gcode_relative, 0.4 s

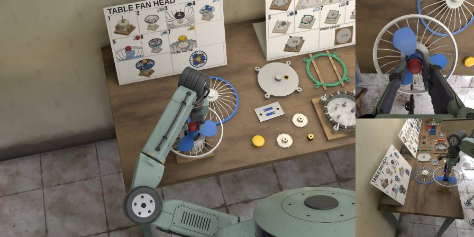R 649 115 164, 1 1 -100, 0 -100 -1, 30. Base. Camera -34 299 1488, 47 -9 -88, -22 -97 -2

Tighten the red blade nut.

G91 G1 X0.9 Y0.2 Z-0.1 A0.0 B-0.1 C12.8 S42.3
